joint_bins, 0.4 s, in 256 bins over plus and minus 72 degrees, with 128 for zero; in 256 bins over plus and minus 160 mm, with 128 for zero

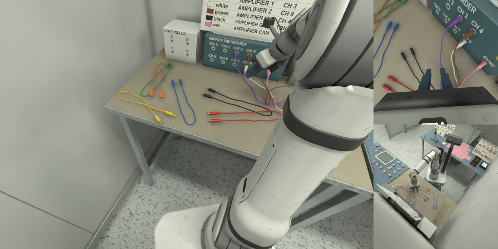R joints 34 5 108 31 55 -75, 515 -198 109, 46 20 -87, 42 -91 1, 22. Torso joints 307. Base. Head -10 49. Camera 0 137 475, 64 -11 -76, -17 -98 0

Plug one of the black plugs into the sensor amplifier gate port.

110 133 132 133 126 112 51 128 128 128 128 128 128
